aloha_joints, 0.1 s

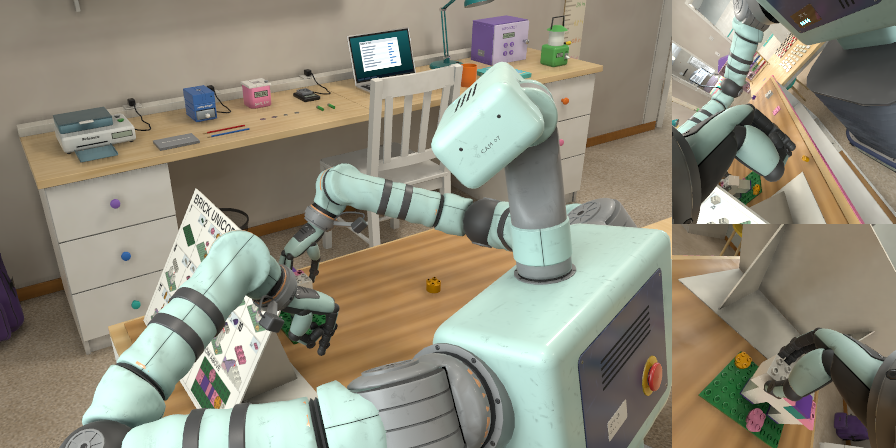R joints 69 42 -36 76 110 -87 -9, 618 -124 114, 1 1 -100, 34 94 2, 29, tips 13 18 104, 20 59 106, 6 59 105. L joints 70 65 -37 130 138 -87 -1, 350 99 211, -1 -3 -100, 26 97 -3, 0, tips 18 -37 67, 15 -40 105, 5 -37 63. Torso joints 173. Base. Camera -204 643 797, 61 -65 -45, -74 -67 -4
[1.224, 1.137, -0.652, 2.276, 2.402, -1.517, -0.019, 0.00, 0.018, -0.037, 0.067, 0.015, -0.040, 0.105, 0.005, -0.037, 0.063, 1.210, 0.730, -0.626, 1.321, 1.912, -1.523, -0.166, 0.36, 0.013, 0.018, 0.104, 0.020, 0.059, 0.106, 0.006, 0.059, 0.105, 0.173, 0.000, 0.000, 0.000]

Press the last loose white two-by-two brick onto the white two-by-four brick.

[1.224, 1.138, -0.651, 2.280, 2.401, -1.515, -0.017, 0.00, 0.018, -0.038, 0.067, 0.015, -0.040, 0.105, 0.005, -0.037, 0.063, 1.220, 0.739, -0.627, 1.334, 1.922, -1.533, -0.147, 0.38, 0.013, 0.017, 0.103, 0.020, 0.061, 0.105, 0.005, 0.061, 0.105, 0.173, 0.000, 0.000, 0.000]
